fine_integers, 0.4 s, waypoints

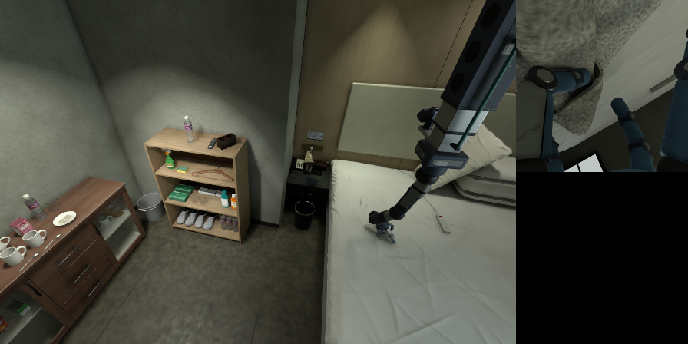R 205 -68 32, 14 -64 -76, 16 -74 65, 40, tips 0 -28 146, 110 0 133, 0 28 146, -112 0 132. Base. Camera -1165 757 1529, 79 13 -60, 16 -99 0
20479,-6762,3198,24173,2558,978,3959,0,-2801,14619,11047,-5,13279,12,2758,14635,-11176,-8,13172,0,0,0

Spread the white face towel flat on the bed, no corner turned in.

20569,-9340,3349,23509,2194,881,4012,0,-2820,14724,11437,-5,12909,12,2795,14647,-11511,-8,12857,-22,-8,0
